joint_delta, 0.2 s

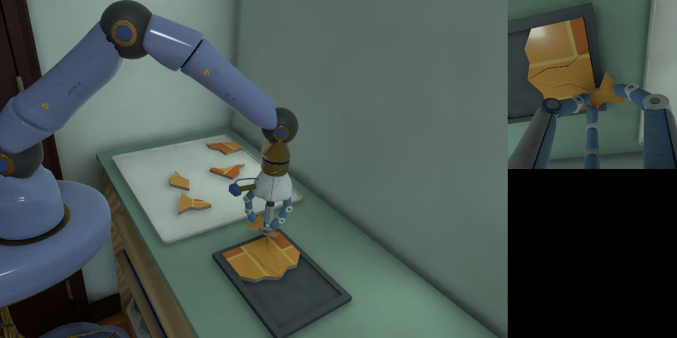R joints 22 39 -7 88 6 53 -82, 525 -237 63, 0 0 -100, 63 78 0, 31, tips 0 -13 146, 37 23 146, -13 7 146. Torso joints 480. Base. Camera 83 -787 616, 50 71 -50, 84 -54 8

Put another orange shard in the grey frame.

R535499520500478499399485t500513493i482489495m517490489 B500500500
